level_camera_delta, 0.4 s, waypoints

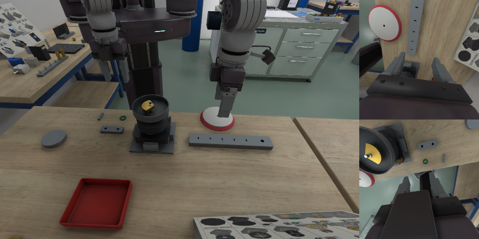R -209 286 514, 0 100 0, -100 0 6, 53. L 125 286 375, 1 100 0, -5 0 -100, 70. Base. Camera 499, 1 68 73, 100 -2 0

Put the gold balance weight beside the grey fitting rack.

R568498446500500500504 L500500499500500500500 B500500500
